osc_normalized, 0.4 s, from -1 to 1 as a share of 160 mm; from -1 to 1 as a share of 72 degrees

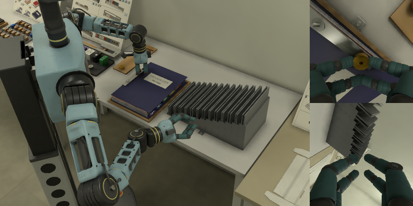R 442 -181 170, 96 23 -14, -5 65 76, 9, tips 19 -13 131, 19 13 131, -19 13 131, -19 -13 131. L 379 335 46, 0 0 -100, 23 97 0, 17, tips 19 16 107, 19 -17 107, -19 -5 107, -19 5 107. Base. Camera 105 -1153 1211, 16 72 -67, 96 -27 -7

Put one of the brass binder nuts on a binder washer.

[0.000, 0.000, 0.000, 0.000, 0.000, 0.000, 0.84, 0.000, 0.000, 0.000, 0.000, 0.000, 0.000, 0.000, 0.000, 0.000, 0.000, 0.000, 0.000, -0.068, -0.061, -0.001, 0.001, 0.000, -0.634, 0.95, 0.000, 0.000, 0.000, 0.000, 0.000, 0.000, 0.000, 0.000, 0.000, 0.000, 0.000, 0.000, 0.000, 0.000, 0.000]
